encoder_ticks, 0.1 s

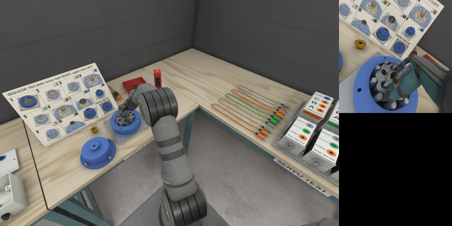R joints 21 36 4 92 43 25 -46, 590 -83 61, -1 23 -97, 100 -5 -2, 27, tips 12 12 91, 14 66 92, 5 38 52. Torso joints 515. Base. Camera 0 104 669, 52 -47 -71, -67 -75 0
2286,2458,2099,3096,2537,2334,1528,27,12,12,91,14,66,92,5,38,52,515,0,0,2048

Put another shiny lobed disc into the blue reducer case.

2280,2448,2092,3098,2531,2341,1539,29,13,11,91,14,65,92,5,38,53,515,0,0,2048
